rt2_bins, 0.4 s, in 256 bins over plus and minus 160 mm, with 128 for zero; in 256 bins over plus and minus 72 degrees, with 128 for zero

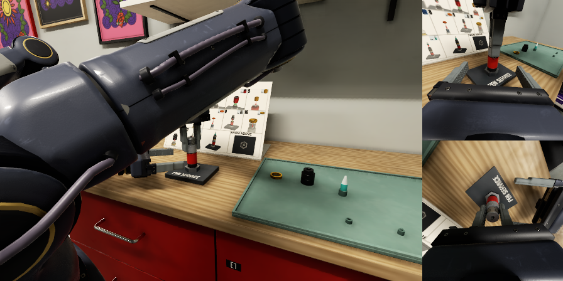R 541 -98 93, 0 0 -100, -84 55 0, 29. L 502 -61 64, 73 -68 -9, -68 -73 0, 110. Base. Camera 16 -403 288, 87 40 -29, 41 -91 -3

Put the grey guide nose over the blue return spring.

0 128 128 128 128 128 67 255 128 128 128 128 128 128 0 128 128 128
